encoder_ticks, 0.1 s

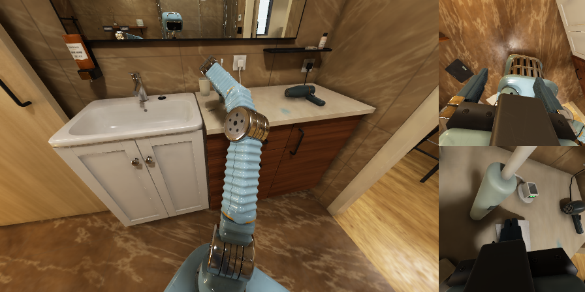R joints 66 18 44 55 -74 74 6, 373 -773 905, -3 -77 -64, -61 -49 62, 2. L joints -21 7 0 79 -19 101 19, 425 202 892, 0 0 -100, 0 -100 0, 94. Torso joints 256. Camera 17 -74 1171, 41 -66 -63, -85 -52 0
2799,2252,2543,2669,1206,2894,2121,2,1806,2127,2053,2947,1832,3199,2266,94,256

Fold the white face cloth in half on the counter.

2786,2262,2536,2671,1199,2909,2134,0,1806,2127,2053,2947,1832,3199,2266,94,256
